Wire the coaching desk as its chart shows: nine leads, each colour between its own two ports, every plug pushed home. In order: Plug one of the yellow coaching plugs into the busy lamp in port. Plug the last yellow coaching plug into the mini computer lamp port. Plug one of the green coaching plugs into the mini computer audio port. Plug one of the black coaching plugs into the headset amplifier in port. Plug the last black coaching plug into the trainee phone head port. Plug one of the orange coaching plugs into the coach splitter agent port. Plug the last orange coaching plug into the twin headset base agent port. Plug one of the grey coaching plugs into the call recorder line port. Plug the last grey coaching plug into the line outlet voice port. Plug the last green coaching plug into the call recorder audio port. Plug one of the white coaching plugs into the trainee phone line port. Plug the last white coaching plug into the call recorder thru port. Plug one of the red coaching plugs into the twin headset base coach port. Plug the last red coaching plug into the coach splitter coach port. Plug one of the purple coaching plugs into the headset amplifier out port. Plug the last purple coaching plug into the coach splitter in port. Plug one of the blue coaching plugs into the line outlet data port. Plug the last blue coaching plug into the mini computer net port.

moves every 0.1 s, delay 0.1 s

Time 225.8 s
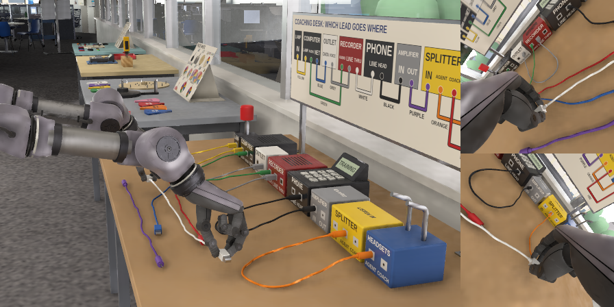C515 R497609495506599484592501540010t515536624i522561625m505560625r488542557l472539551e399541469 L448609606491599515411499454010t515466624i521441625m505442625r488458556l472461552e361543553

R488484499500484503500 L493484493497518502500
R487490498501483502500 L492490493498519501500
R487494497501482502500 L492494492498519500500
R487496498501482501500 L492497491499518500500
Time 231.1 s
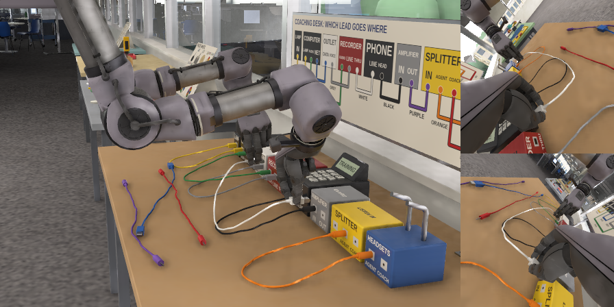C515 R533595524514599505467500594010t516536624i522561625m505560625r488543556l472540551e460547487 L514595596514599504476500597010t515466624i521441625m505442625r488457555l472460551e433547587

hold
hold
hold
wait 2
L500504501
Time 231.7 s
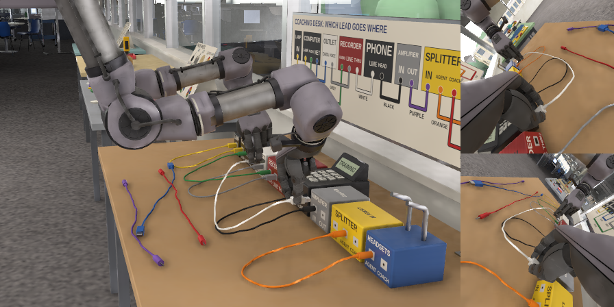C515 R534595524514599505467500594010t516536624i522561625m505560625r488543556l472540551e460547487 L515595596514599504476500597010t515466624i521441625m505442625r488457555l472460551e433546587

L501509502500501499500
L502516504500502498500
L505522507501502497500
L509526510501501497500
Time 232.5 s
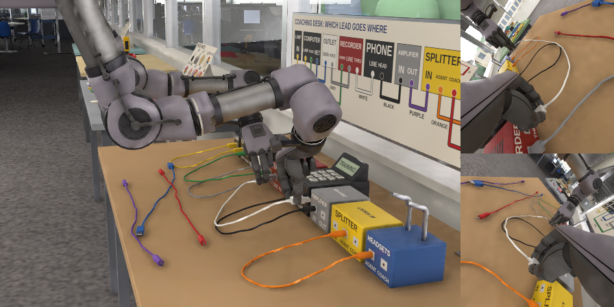C515 R534595524514599505467500594010t516536624i522561625m505560625r488543556l472540551e460547487 L521610602519598504480500598010t515466624i521441625m505442625r488457555l472460551e439543592

Rt502531485i499481492 L511503503
L507501502
L505500501
L505500501
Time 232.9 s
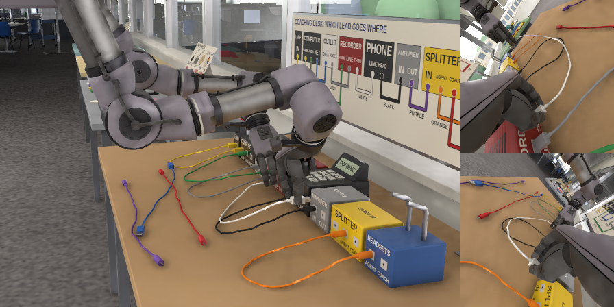C515 R534595524514599505467500594010t515535624i522560625m505560625r488543556l472540551e460547487 L525611604519598504480500598010t515466624i521441625m505442625r488457555l472460551e445540595

L504500501
L504500501500501500500
L504499502
L505499502
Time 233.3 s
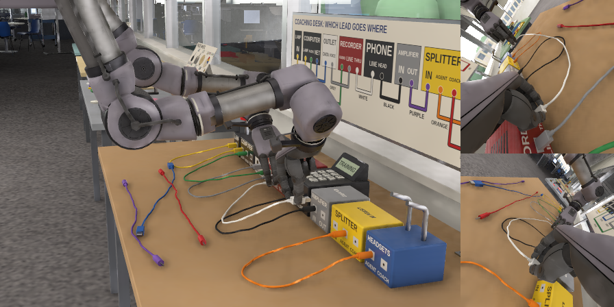C515 R533595524514599505467500594010t514535624i522560625m505560625r488543556l472540551e460547487 L526612604519598503480500598010t515466624i521441625m505442625r488457555l472460551e447538595

L507499502
hold
Rt505532485i499482493
hold
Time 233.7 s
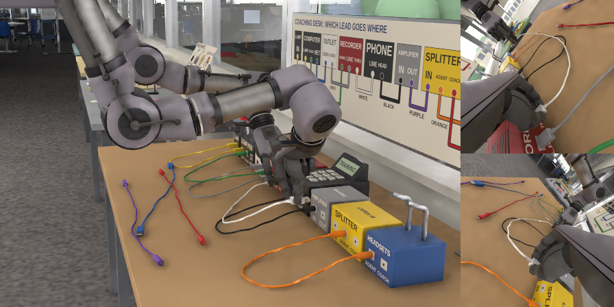C515 R533595524514599505467500594010t514535624i522560625m505560625r488543556l472540551e460547487 L527612605519598503481500598010t516466624i521441625m505442625r488457555l472460551e449537596

hold
L506499502500502499500
L508498503500503499500
L510498503501504500500
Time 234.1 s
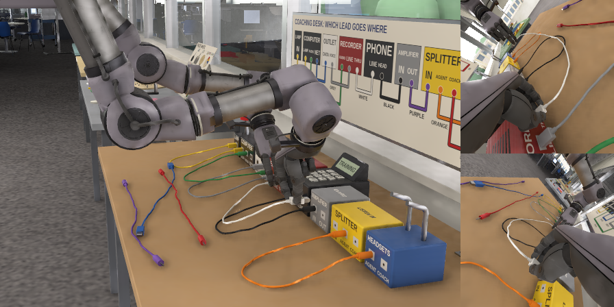C515 R533595524514599505467500594010t515535624i522560625m505560625r488543556l472540551e460547487 L528612605519598503482500598010t516466624i521441625m505442625r488457555l472460551e450536596

L510498503501504500500
L511497504500503499500
L512496505500503499500t501470487i498520492
hold
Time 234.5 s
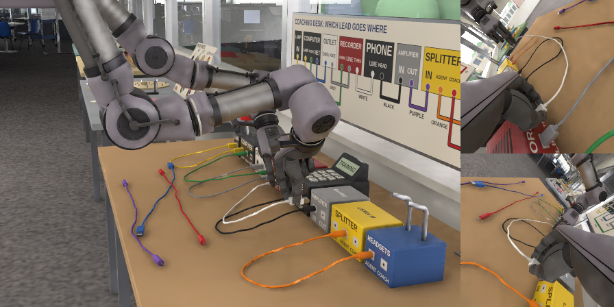C515 R533595524514599505467500594010t515535624i522560625m505560625r488543556l472540551e460547487 L529612605518598502488501599009t518465623i522440625m505442625r488457555l472460551e455532598

L511496504501501498500t501469486i499518493
hold
L507498502
L504499501501496499500
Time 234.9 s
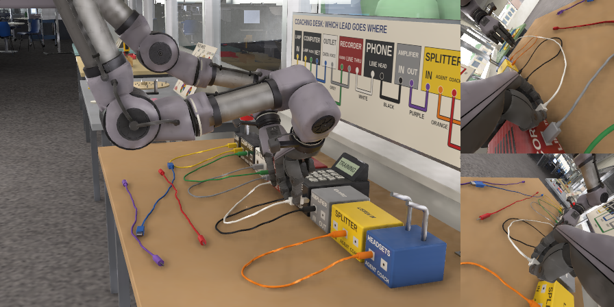C515 R533595524514599505467500594010t515535624i522560625m505560625r488543556l472540551e460547487 L530612605518598502490500599009t518465623i522439626m505442625r488457555l472460551e457529599

L501500500500492499500t500477491i499515495m500512494
L500500499500494499500t500492497i500505498m500504498
L501500500t501500500i500499500m500500499
Lm500499500
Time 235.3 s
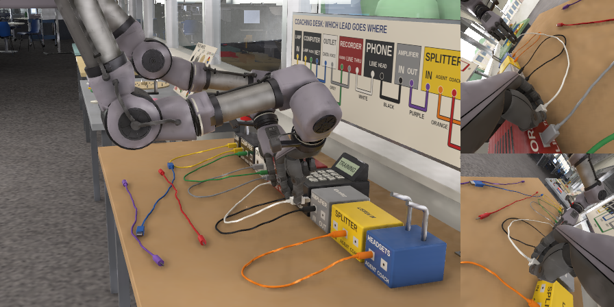C515 R534595524514599505467500594010t515535624i522560625m505560625r488543556l472540551e460547487 L529612605519598503483500599011t517467624i522440626m505442625r488457555l472460551e453534597

Lt501500500i500498500
Lm500499500
Lt500502500i500497500m500497500
Lt499506500i501494500m500492500r500501503l500501502
Lt497507500i500495500m500493500r500501505l501502505
Lt497504500i500498500m500496500r500501506l501502506
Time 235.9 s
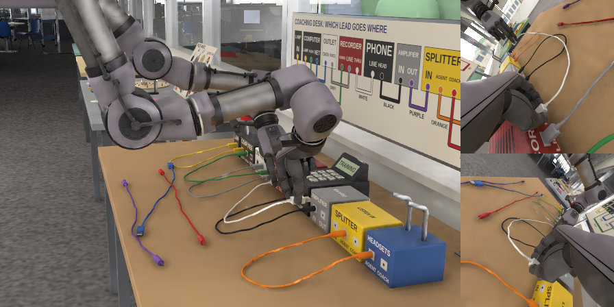C515 R534595524514599505467500594010t515535624i522560625m505560625r488543556l472540551e460547487 L530612605519598503483500598018t518470624i522435626m505437625r488457556l472460551e453534597

Lr500501504l500501505
Lt499499500r500503506l500500504
Lr500502506
Lr500502506
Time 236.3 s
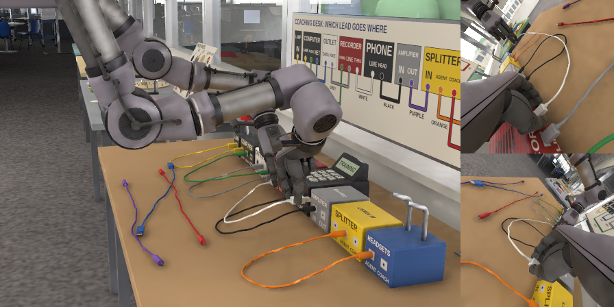C515 R534595524514599505467500594010t515535624i522560625m505560625r488543556l472540551e460547487 L530611605519598503483500598026t516474624i522433626m505433625r489459562l473462558e453534597

Lr500500503
L500499500t500502500i500498500m500498500r500499500
L497496499r500499499
R500500500500501500500 L494492498
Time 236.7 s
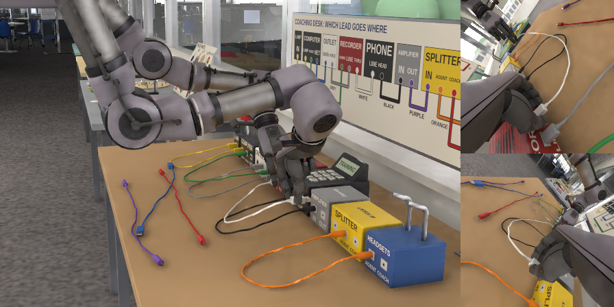C515 R534595524514599505467500594010t515535624i522560625m505560625r488543556l472540551e460547487 L530611605519598503483500598025t515473624i522433626m505433625r489460568l473462559e453534597

R501500499500504500500 L488487497r500500499
R502500498500507500500 L483482497
R502500497500510500500 L478480497
R503500497500512500500t506532485 L477481498
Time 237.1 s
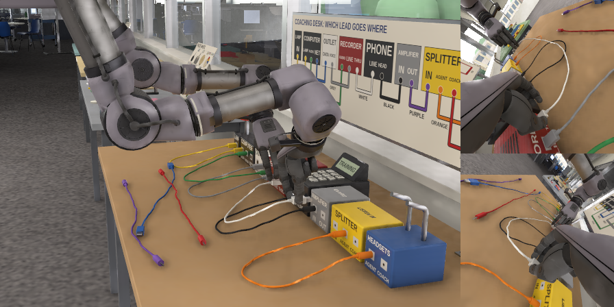C515 R534595523514599504474500597010t515535624i522560625m505560625r488543556l472540551e458548486 L524605604519598503483500598029t515475624i522431626m505431625r489460566l473462559e441542594

R503500498500511500500 L480486499
R503500498500509500500 L486490499
R502500499500505500500 L493494500
R501500499500503499500 L496497500
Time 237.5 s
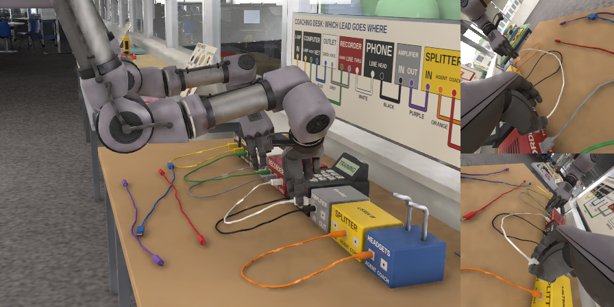C515 R535595523514599502487500599010t516535624i522560625m505559625r488543556l472540551e456549485 L517599603520598504483500598029t515475624i522431626m505431625r489460566l473462559e435545593

hold
hold
hold
hold
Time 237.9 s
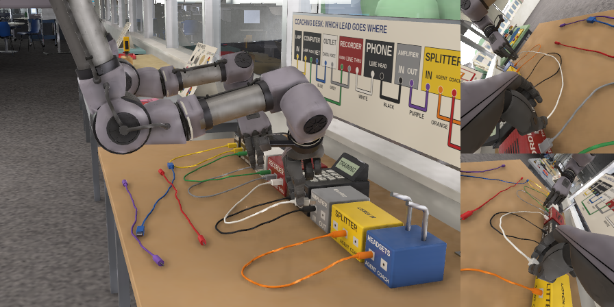C515 R536595522515599502490500600010t516535624i522560625m505559625r488543556l472540551e455549485 L516598603519598503483500598029t515475624i522431626m505431625r489460566l473462559e434545593

B500504504
B500515515
Rt504532485 B500531530
B500546543
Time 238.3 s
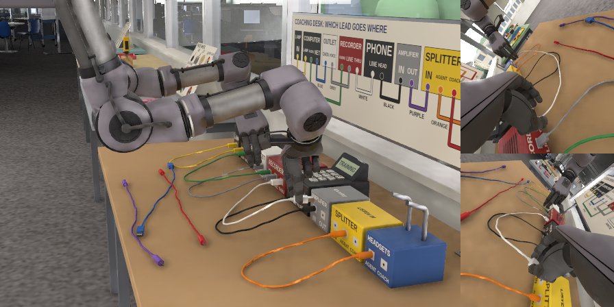C515 R535595528515599502487500599010t516535624i522560625m505559625r488543556l472540551e455549488 L513599609519598503480500598029t515475624i522431626m505431625r489460566l473462559e432545596

B500554551
B500555553
B500551549
B500540539
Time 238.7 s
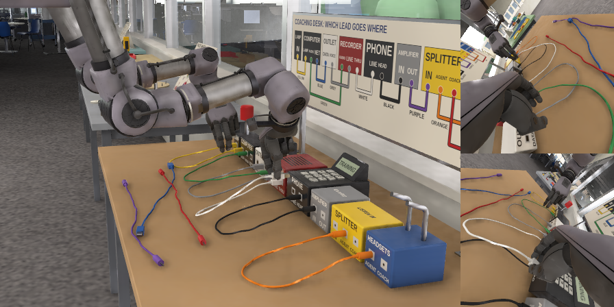C515 R525595571514599505473500596010t516535624i522560625m505559625r488543556l472540551e453549516 L491598647518598507466500594029t515475624i522431626m505431625r489460566l473462559e415545619

B500527526
B500510510
hold
hold
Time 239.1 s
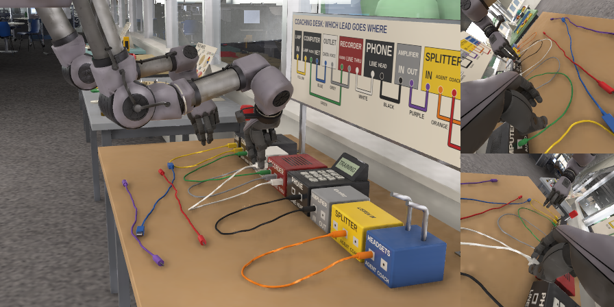C515 R519595587514599505466500594010t516535624i522560625m505559625r488543556l472540551e450549532 L480598661518598508460500591029t515475624i522431626m505431625r489460566l473462559e403545632

hold
hold
hold
Rt503531485
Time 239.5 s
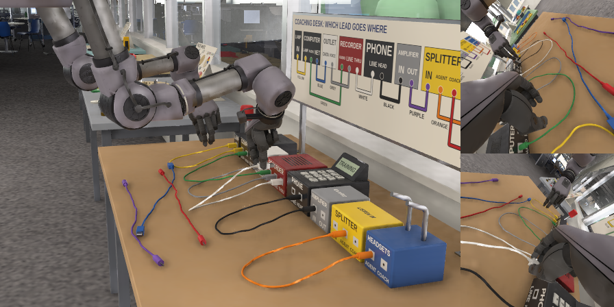C515 R520595586514599505467500594010t516535624i522560625m505559625r488543556l472540551e451549531 L481598660518598508460500592029t515475624i522431626m505431625r489460566l473462559e404545631

hold
hold
hold
hold
hold
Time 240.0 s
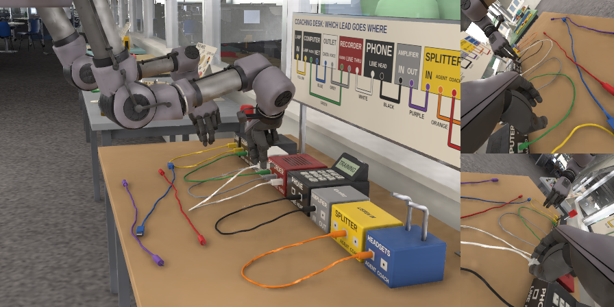C515 R520595586514599505467500594010t515535624i522560625m505560625r488543556l472540551e451549531 L481598660518598508460500592029t515475624i522431626m505431625r489460566l473462559e404545631

hold
R501504499
R501508498500500499500
R503515496501499498500
R505522494501499498500
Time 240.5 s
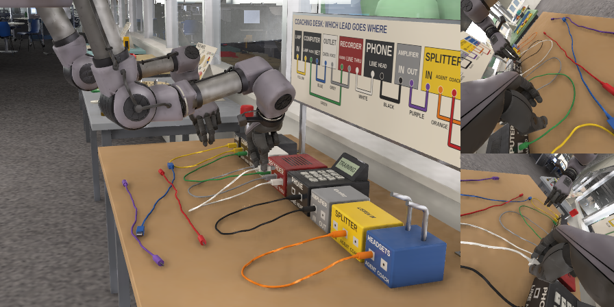C515 R520597586515599506466500594010t515535624i522560625m505560625r488543556l472540551e451549531 L481598660518598508460500592029t515475624i522431626m505431625r489460566l473462559e404545631

R509527493501500498500
R513528495500500498500
R515521497
R516513500
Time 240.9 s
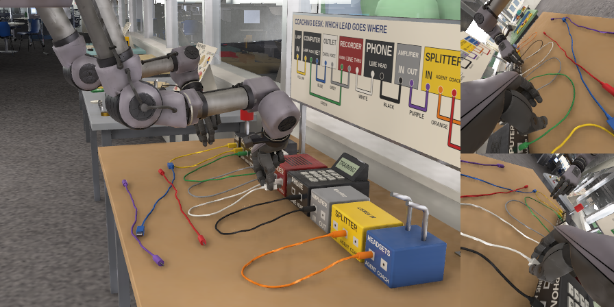C515 R525609583517598506466500594010t515535624i522560625m505560625r488543556l472540551e454549529 L481599660518598508460500592029t515475624i522431626m505431625r489460566l473462559e404545631

R513506502
R510503503
R507501503
R505500502
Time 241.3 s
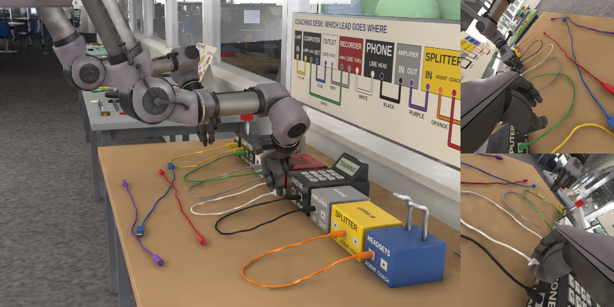C515 R530611584518598506466500594010t515535624i522560625m505560625r488543556l472540551e460546530 L481598660518598508460500592029t515475624i522431626m505431625r489460566l473462559e404545631

R505499501
R504500501
R504500501500499500500
R504500501
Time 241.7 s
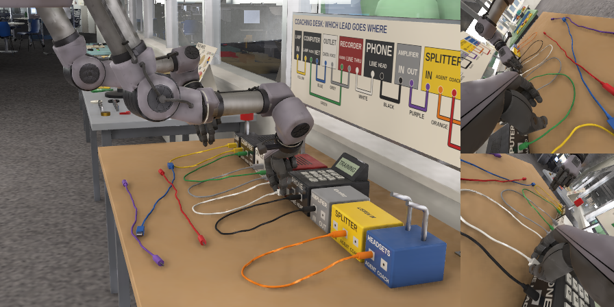C515 R532611585518598506466500594010t515535624i522560625m505560625r488543556l472540551e462545531 L481598660518598508460500592029t515475624i522431626m505431625r489460566l473462559e404545631

R505499501
R505499501
hold
hold
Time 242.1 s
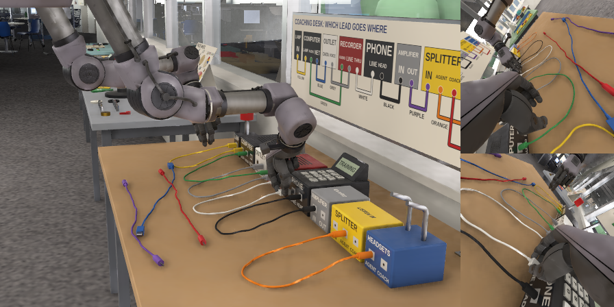C515 R533611585517598506465500594010t515535624i522560625m505560625r488543556l472540551e464544532 L481599660518598508460500592029t515475624i522431626m505431625r489460566l473462559e404545631

R503499501
hold
hold
R506498502500498499500
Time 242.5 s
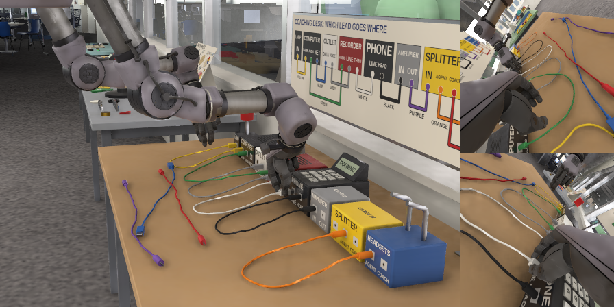C515 R533611585517598506465500594010t515535624i522560625m505560625r488543556l472540551e464544532 L481599660518598508460500592029t515475624i522431626m505431625r489460566l473462559e404545631

R508498503500497499500
R510498503501496499500
R510498503501496499500
R512497503500497499500t502531486i498481492m500485493
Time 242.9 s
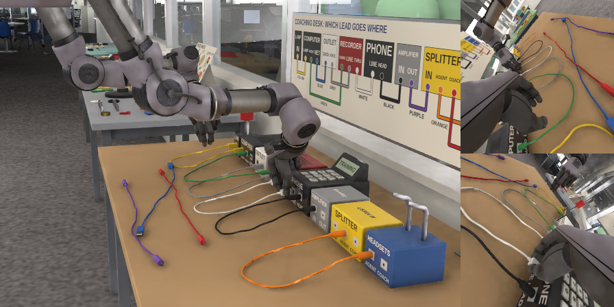C515 R534612585517598507460500592009t517535624i522561625m505559625r488543556l472540551e467543533 L481599660518598508460500592029t515475624i522431626m505431625r489460566l473462559e404545631

R512496503500497499500
R512496503t502533484i499483493
hold
hold
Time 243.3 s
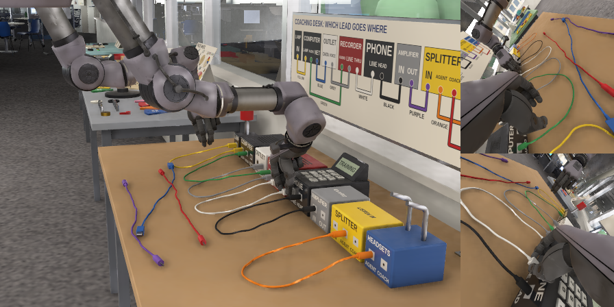C515 R536611586516598508457500590009t518536624i522562626m505559625r488543556l472540551e470541534 L481599660518598508460500592029t515475624i522431626m505431625r489460566l473462559e404545631

hold
R504499502500503498500
R500500501500507498500t501524489i499486495m500488494
R500500501501506499500t500509497i500495498m500496498
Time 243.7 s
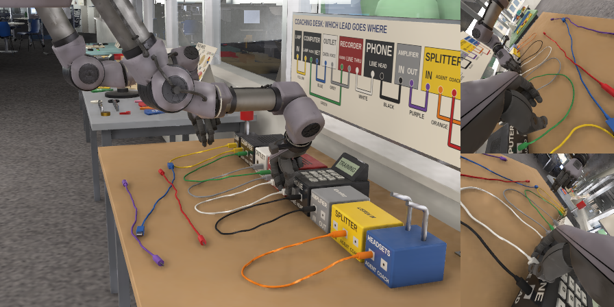C515 R535611586517598507459501591009t517536624i522562625m505560625r488543556l472540551e469541534 L481599660518598508460500592029t515475624i522431626m505431625r489460566l473462559e404545631

Rt501500500i500501500m500499500
Rt501500500m500501500
Rt501500500i500501500
Rt500500499i500501500m500501499
Rt500498499i500503500m500503499
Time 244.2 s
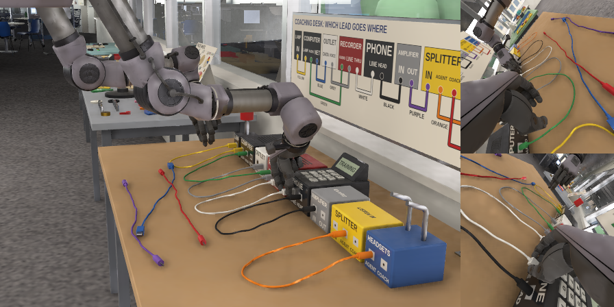C515 R535611586518598507463500593014t518534624i522563625m505562625r488543556l472540551e467543533 L481598660518598508460500592029t515475624i522431626m505431625r489460566l473462559e404545631

Rt499493500i501506500m500506500r500499503l500499502
Rt498492500i500504500r500498506l500499504
Rt498495501m500503501r500497507l500499504
Ri500499500r500499506l500499505
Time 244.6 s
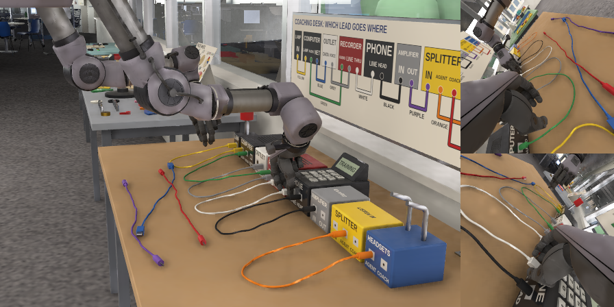C515 R536611586518598507463500593026t517527624i522568625m505567625r488541560l473539554e467543533 L481598660518598508460500592029t515475624i522431626m505431625r489460566l473462559e404545631

Rr500500504l500499504
Rt499501500r500500502l500499504
Rr500500502
Rr500500502
R499500500t500499500i500501500m500501500r500500502
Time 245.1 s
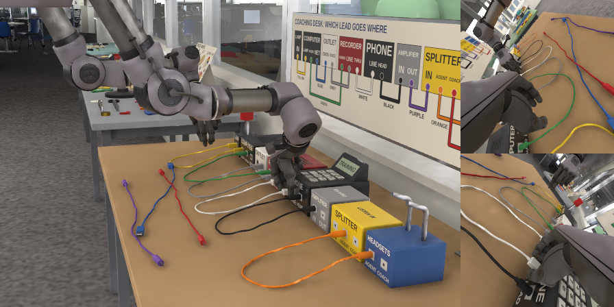C515 R536611586518598507463500593025t515527625i522567625m505567626r489540566l473538559e467543533 L481598660518598508460500592029t515475624i522431626m505431625r489460566l473462559e404545631

R498498499t500498500i500502500m500502500 L499500500500498500500
R496495499 L498500501500496501500
R494492498 L496501501500493502500
R491489498r500500499 L496501502500490502500
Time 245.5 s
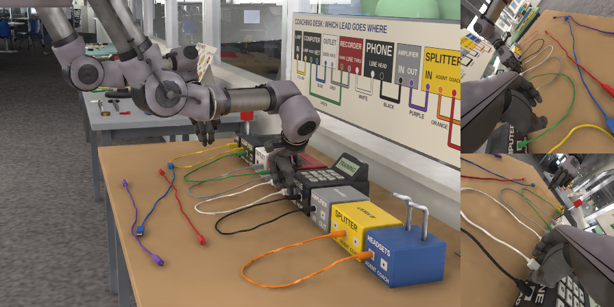C515 R534610586518598507463500593029t515525625i522569625m505569626r489540567l473538559e466543532 L481598661517598508456500590029t515475624i522431626m505431625r489460566l473462559e403546631

R489488495499502500500 L494502502500488503500
R488489493499505501500 L493502502500487504500
R488489490498509502500 L493502502500485505500
R488489488497512502500 L493502503500483506500
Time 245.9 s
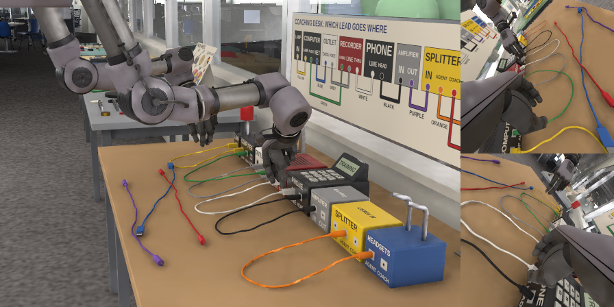C515 R530605583518598505468501595029t515525625i522569625m505569626r489540566l473538559e460547529 L478599662510599511441497580029t515475624i522431626m505431625r489460566l473462559e400547628

R488491487497515503500 L492502503500482506500
R490494487497517503500 L491502503500482505500
R493496487497518503500 L492502503500483505500
R495498488497518504500 L493502503500484504500
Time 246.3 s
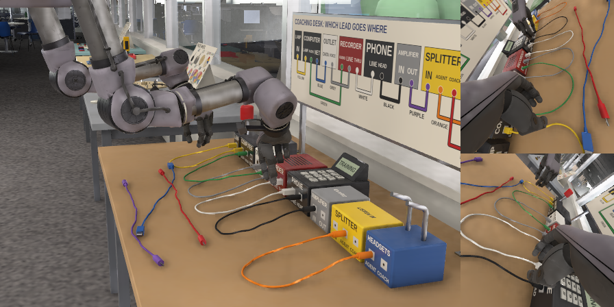C515 R525601577514599497490504599029t515525625i522569625m505569626r489540566l473538559e451550525 L474600663498599511422492562029t515475624i522431626m505431625r489460566l473462559e396549625

R496499488497519504500 L493502503500484504500
R496500488497519503500 L493502502500485504500
R497501489498518503500 L493501503501485503500
R498502489498518503500 L492502503501484503500
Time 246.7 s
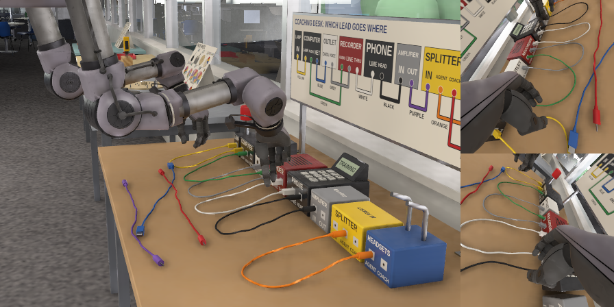C515 R523601572507599490518508598029t515525625i522569625m505569626r489540566l473538559e444551523 L471601664490599510410487542029t515475624i522431626m505431625r489460566l473462559e393550622

R498502488498518503500 L492502503500484502500
R498501489499518503500 L492502504500483502500
R499501489499517502500 L490503504501482501500
R499501489499517501500 L491502504501481500500
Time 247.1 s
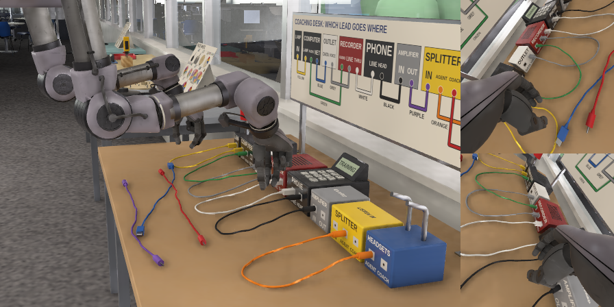C515 R522601567499599488543511589029t515525625i522569625m505569626r489540566l473538559e440552521 L467602666485599507403484518029t515475624i522431626m505431625r489460566l473462559e390551619

R498502490500516501500 L490503503500481500500
R499502491501516500500 L490502504500481499500
R500502490501516499500 L490502504500482498500
R499502490502515499500 L489503504501482497500
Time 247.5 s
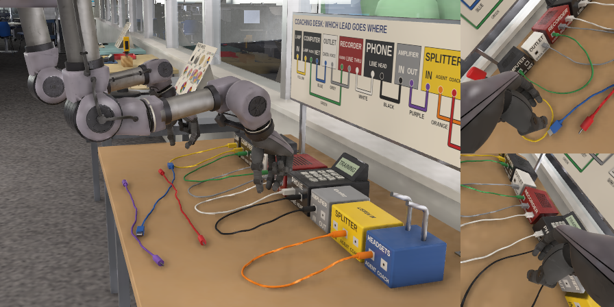C515 R521602562495599490566511574029t515525625i522569625m505569626r489540566l473538559e434553519 L462603667485599501402485486029t515475624i522431626m505431625r489460566l473462559e384552614

R499503490502515499500 L488503504501482496500
R500503490502515498500 L488503503500482496500
R499503491503514498500 L488502504500483495500
R500503493503512498500 L490502504501485495500
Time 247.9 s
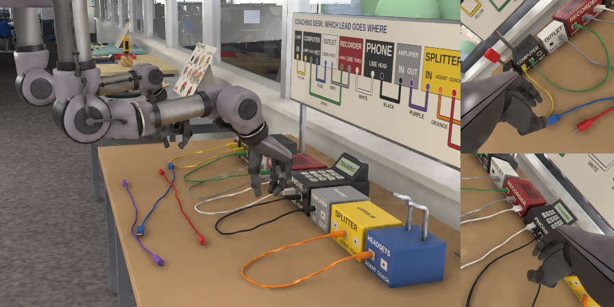C515 R521603558495600495581507558029t515525625i522569625m505569626r489540566l473538559e430553516 L457604669491600498408491461029t515475624i522431626m505431625r489460566l473462559e377553610

R500503494502509498500 L492502502501488496500
R500502496501506498500 L495501501500492497500
R500502497501504499500 L497500502500495498500
R500501498501503499500 L497501501500497499500
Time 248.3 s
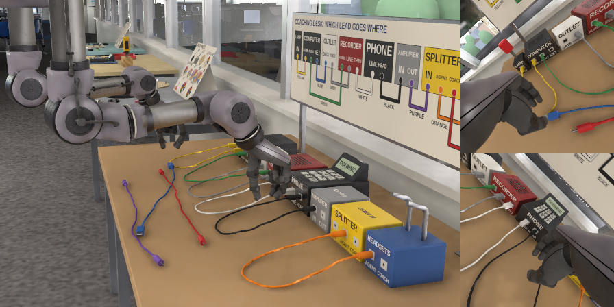C515 R521604556497600498586504550029t515525625i522569625m505569626r489540566l473538559e427553515 L455604669496600498414496449029t515475624i522431626m505431625r489460566l473462559e374553608

R500501499 L499501500
hold
hold
hold
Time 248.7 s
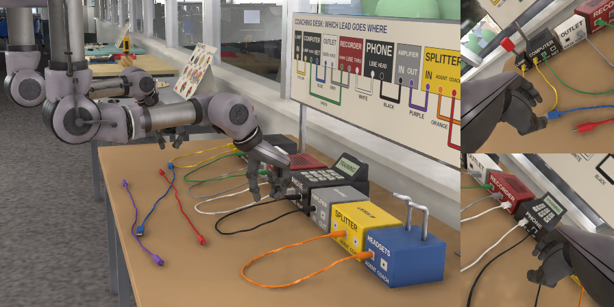C515 R521605556497600498587503549029t515525625i522569625m505569626r489540566l473538559e427553515 L454605670497600498415496448029t515475624i522431626m505431625r489460566l473462559e373553607

B499500499
B492503489
B480510473
B468517455
B459521443
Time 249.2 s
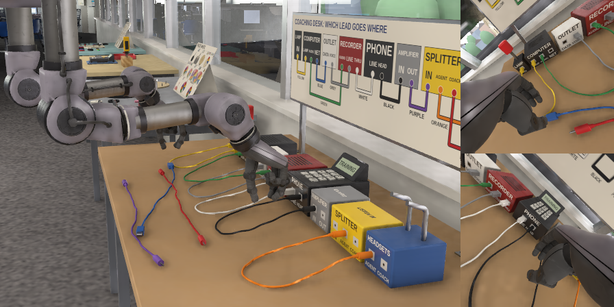C515 R518604551498600498589503546029t515525625i522569625m505569626r489540566l473538559e421553514 L455604667497600498413496451029t515475624i522431626m505431625r489460566l473462559e371553608

B456522440
B460521445
B468516456
L501499502500500499500 B482509475
